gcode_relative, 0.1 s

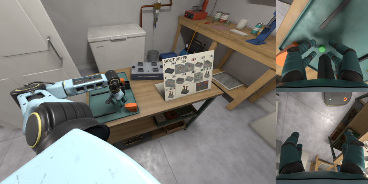R 381 -260 314, 0 0 -100, 0 100 0, 112, tips 19 -66 131, 19 66 131, -19 66 131, -19 -66 131. L 318 417 47, 1 1 -100, -27 96 0, 31, tips 19 24 131, 19 -23 131, -19 -24 131, -19 23 131. Base. Head 42 48. Camera 110 53 605, 50 45 -74, 67 -74 0

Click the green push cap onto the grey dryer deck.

T2 G91 G1 X-0.1 Y-0.3 Z-2.4 A0.0 B0.0 C0.0 S30.8
